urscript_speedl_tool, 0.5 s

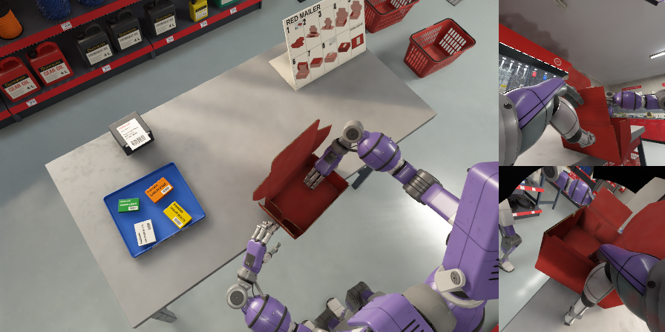R 344 1220 550, -3 100 -2, -72 -4 -70, 96, tips 15 -12 123, 21 104 125, 4 107 125, -12 107 122. L 154 1141 299, 67 32 67, 18 81 -56, 65, tips 15 -7 125, 21 -87 126, 4 -87 125, -12 -87 122. Base. Camera 1235, 5 90 43, 100 -6 0

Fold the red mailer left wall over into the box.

speedl(in_tool([0.000, 0.000, 0.000, 0.00, 0.00, 0.00]), a=5) # right
rq_move(0) # right
set_thumb([0.000, 0.000, 0.000]) # right
set_index([0.000, 0.000, 0.000]) # right
set_middle([0.000, 0.000, 0.000]) # right
set_ring([0.000, 0.000, 0.000]) # right
speedl(in_tool([0.001, -0.018, 0.017, -0.08, -0.05, 0.20]), a=5) # left
rq_move(83) # left
set_thumb([0.000, 0.000, 0.000]) # left
set_index([0.000, 0.001, -0.002]) # left
set_middle([0.000, 0.000, 0.000]) # left
set_ring([0.000, 0.000, 0.000]) # left
set_base([0.000, 0.000, 0.000])
